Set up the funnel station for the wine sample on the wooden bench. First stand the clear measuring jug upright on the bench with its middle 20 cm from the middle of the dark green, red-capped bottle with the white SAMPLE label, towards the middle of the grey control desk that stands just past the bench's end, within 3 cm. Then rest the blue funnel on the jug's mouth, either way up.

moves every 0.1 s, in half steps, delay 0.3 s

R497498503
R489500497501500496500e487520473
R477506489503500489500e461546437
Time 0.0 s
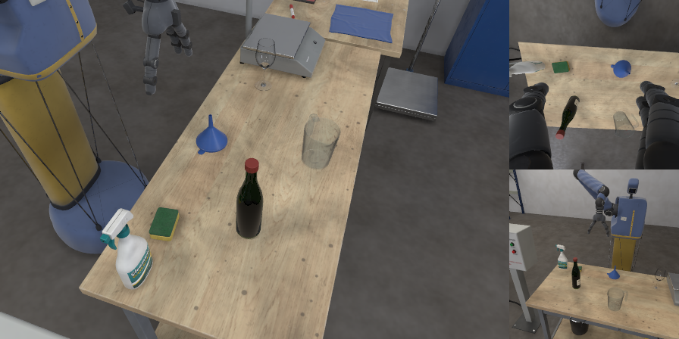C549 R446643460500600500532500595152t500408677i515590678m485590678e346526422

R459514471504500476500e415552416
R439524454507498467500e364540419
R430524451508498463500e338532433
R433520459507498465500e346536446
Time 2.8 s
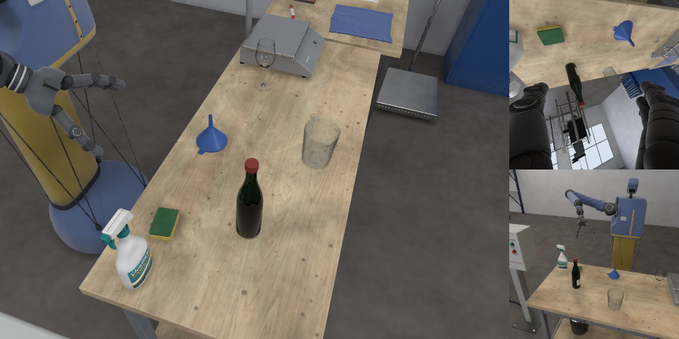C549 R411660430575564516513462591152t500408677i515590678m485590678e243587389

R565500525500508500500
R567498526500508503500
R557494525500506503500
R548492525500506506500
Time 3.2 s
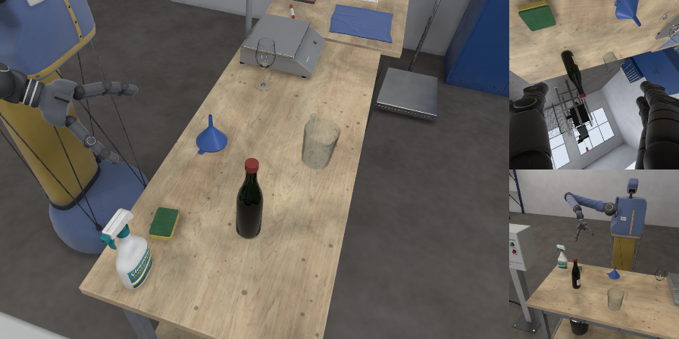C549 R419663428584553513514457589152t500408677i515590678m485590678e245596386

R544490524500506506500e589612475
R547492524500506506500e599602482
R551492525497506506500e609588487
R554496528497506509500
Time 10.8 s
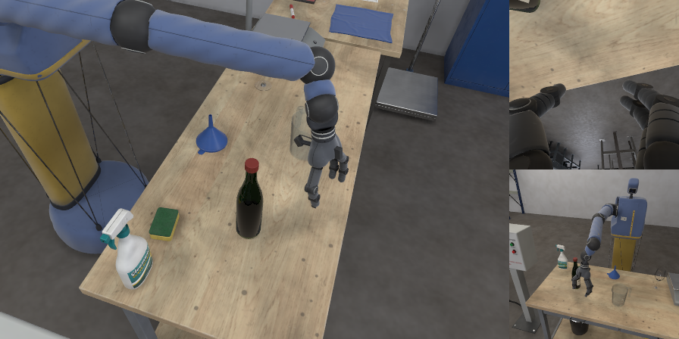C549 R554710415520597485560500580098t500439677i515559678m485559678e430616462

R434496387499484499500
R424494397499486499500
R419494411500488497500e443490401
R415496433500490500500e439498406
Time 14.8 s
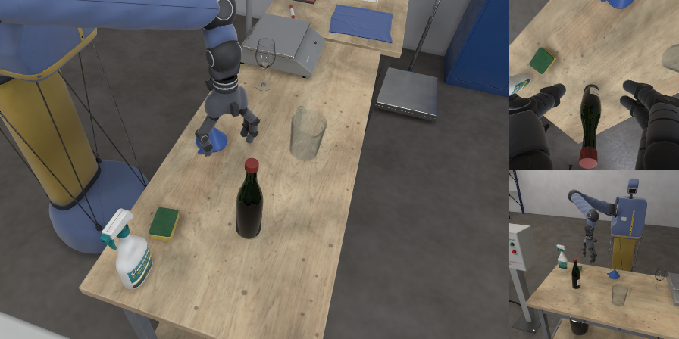C549 R487684438502600498586500551098t500439677i515559678m485559678e380574409

R597504590t500495500i500504500m500504500e594526601
R600498584t500489500i500510500m500510500e591524607
R597502579t500497500i500504500m500504500e587530614
R597502576t500490500i500510500m500510500e583534624
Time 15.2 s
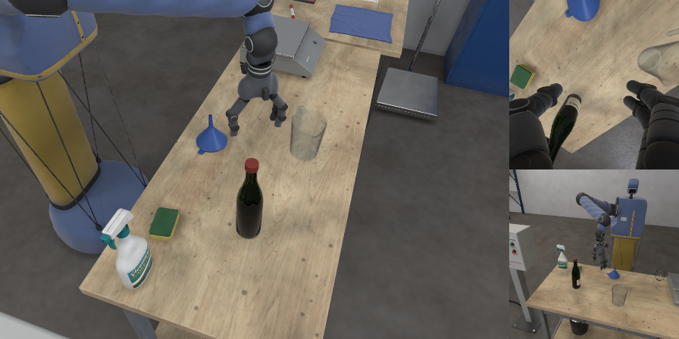C549 R507686458499600501590501543113t500432677i515567678m485567678e401577428

R591506573t500498500i500503500m500503500e579542631
R584510569t500489500i500510500m500510500
R575514560497500497500t500489500i500511500m500511500
R567522555t500494500i500506500m500506500e557562638
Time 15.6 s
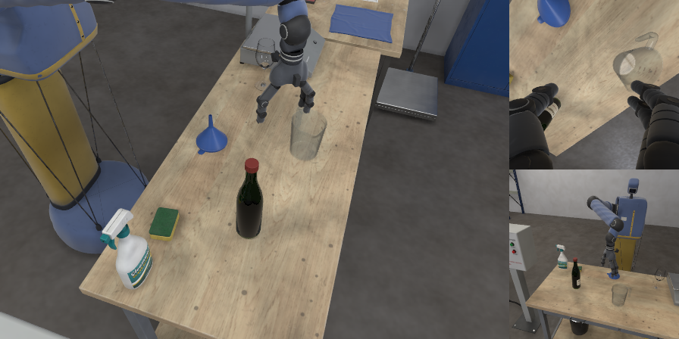C549 R525686473499600501590501543126t500425677i515574678m485574678e419581452

R558530549t500493500i500508500m500508500e549564638
R555534544i500505500m500505500e542572637
R544532535t500496499e530570612
R527534524e517554565
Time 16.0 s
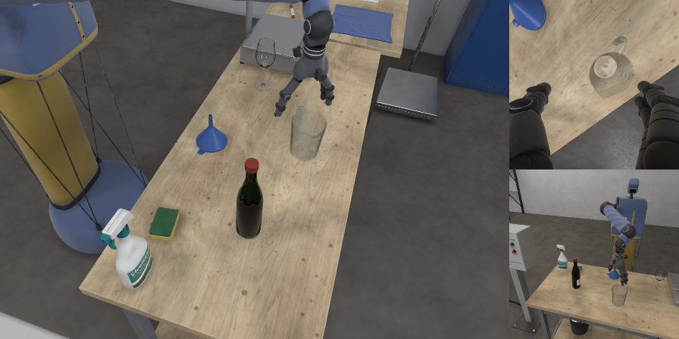C549 R543691487498600501590501543150t500413677i515585678m485585678e432591479

R510530510e509536525
Re504522507
R496502499
hold
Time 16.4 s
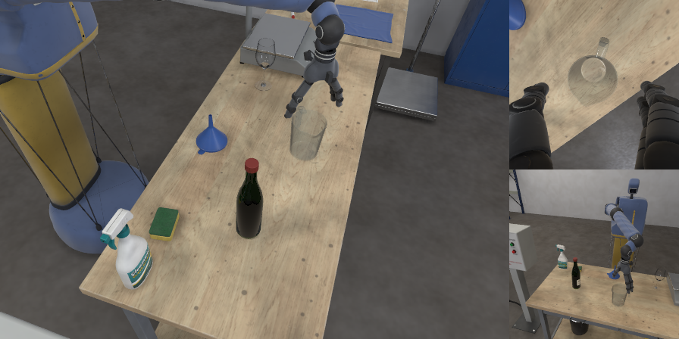C549 R552699494499600500590501543152t500409677i515591678m485591678e437602500

R493498501
hold
hold
R493520501
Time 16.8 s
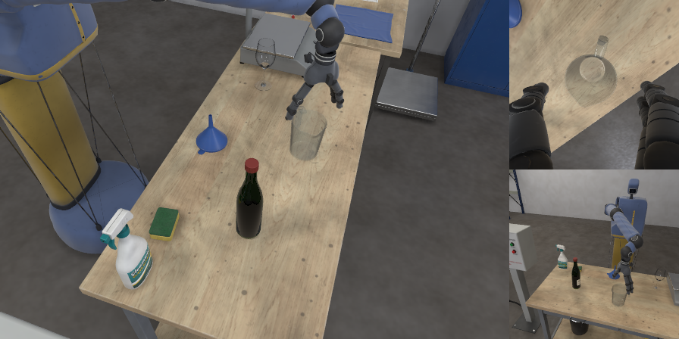C549 R553700493499600500590500543152t500409676i515591678m485591678e438602500

R493544501t500505500i500496500m500495500
R492570500i500495500
R492580500500500497500t500508500i500492500m500492500
R492570503t500504500i500496500m500496500
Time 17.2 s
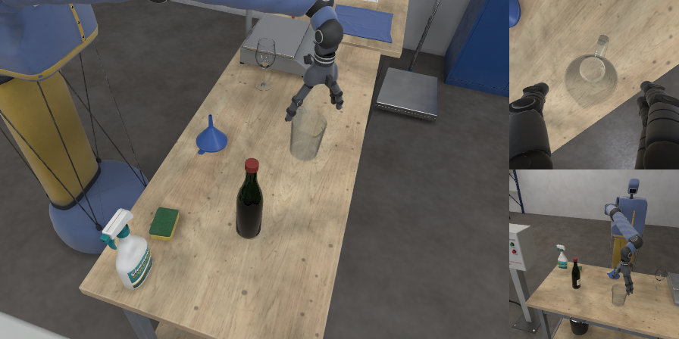C549 R552701493500600500590500543152t500409676i515591678m485591678e438603500

R492546503t500507500i500493500m500493500
R493520507t500509500i500489500m500489500
R493506504t500509499i500490499m500490499
R494500503t500507499i500490499m500490499
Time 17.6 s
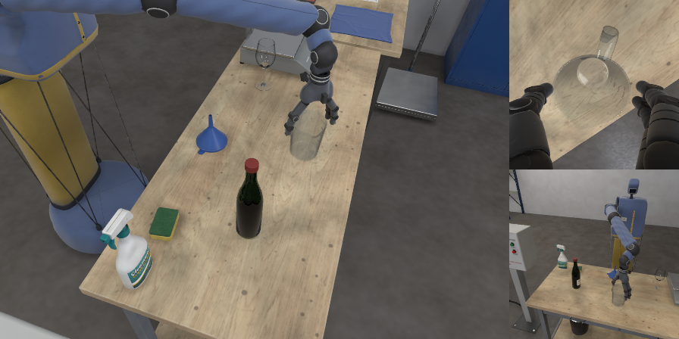C549 R552716493500600500590500543144t500417677i515583679m485582679e438611496

Rt500506500i500490500m500490500
R494498503t500506500i500490500m500495500
Rt500494500i500495500m500495500
Rt500492500i500496500m500496500
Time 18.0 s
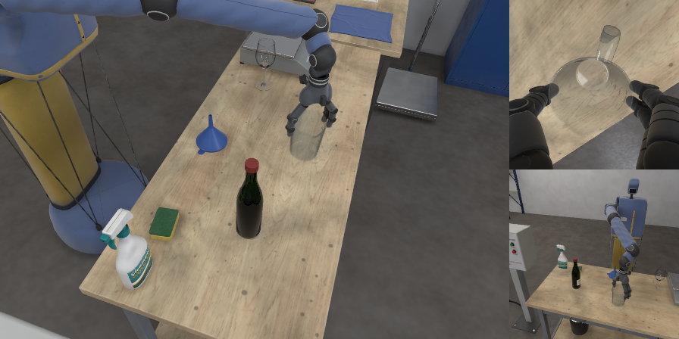C549 R552719493501600500590499543120t500427676i515569678m485569678e438612496

Rt500505501i500495500m500495500
R493496501t500518502i500490501m500490501
Rt500526501i500485500m500486500
R494486500t500520501i500483500m500484500
R496470499t500520500i500479499m500479499
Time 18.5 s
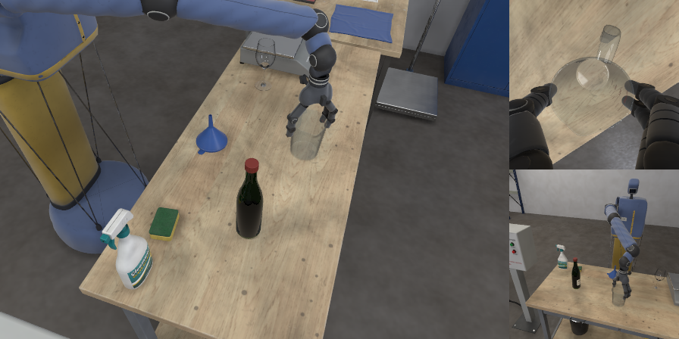C549 R552719494501600500590499543115t500424677i515562678m485562678e438613496

R482444487
R460426475
R440434455e473422405
R426460444e465438396
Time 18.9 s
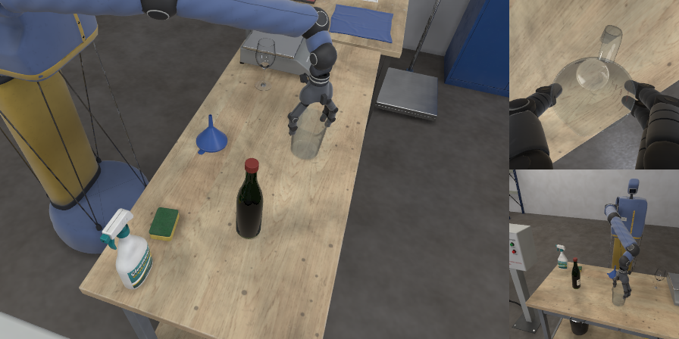C549 R552718493501600500590499543108t500432677i515562678m485563678e438611496

R419478437e460454390
R412482433e450460386
R405480431e443462384
R396480428e436466386
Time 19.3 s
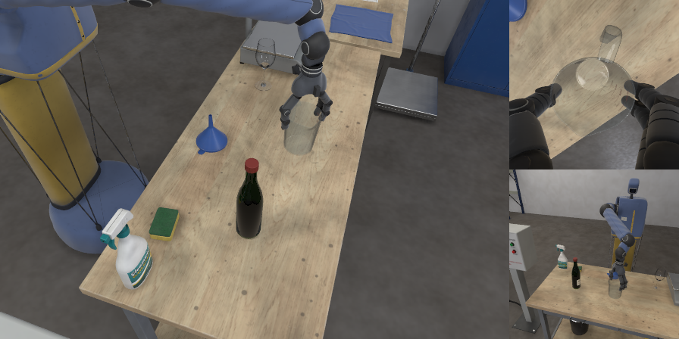C549 R542705485501600500590499543107t500432676i515561678m485562678e431593475

R393478426e430468392
R393480423e427474400
R396480420e426480407
R399478420e423480413
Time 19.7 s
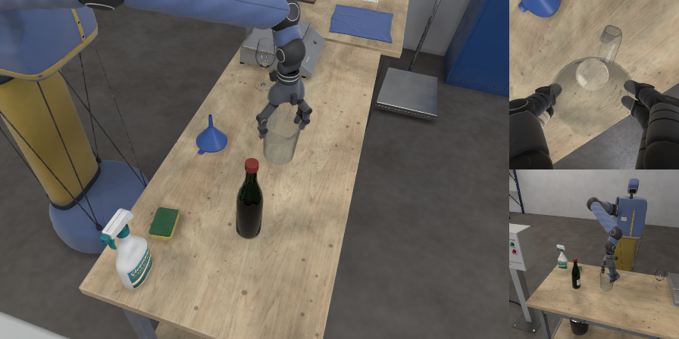C549 R526703472501600500590499543107t500432676i515561678m485562678e417583448

R398476419e420482416
R401472419e419482423
R405470420e419484431
R408468417500500503500e418486438
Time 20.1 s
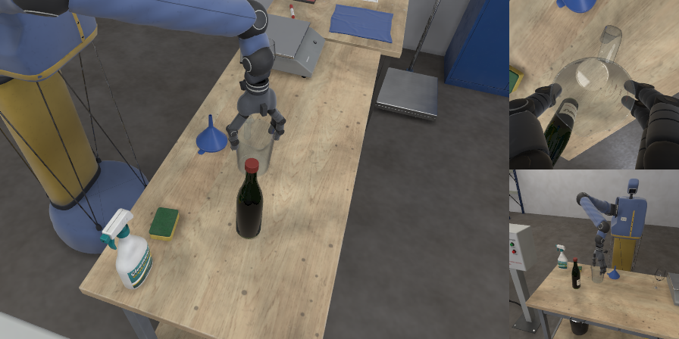C549 R502699454502600500590498543107t500432676i515561678m485562678e399576426

R409464413t500519501i500481500m500481500e413486440
R416458409e416486448
R424456403e421488455
R440464396e436496465
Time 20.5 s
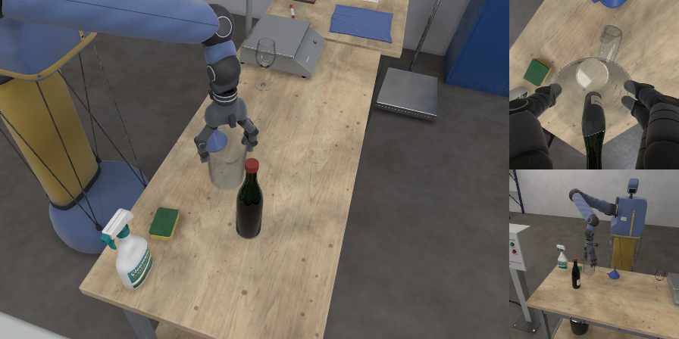C549 R482693436501600500590499543107t500432676i515561678m485562678e379571410

R460478390e456504473
R482504381e483516483
R504526380e508528491
R522544387e534540500
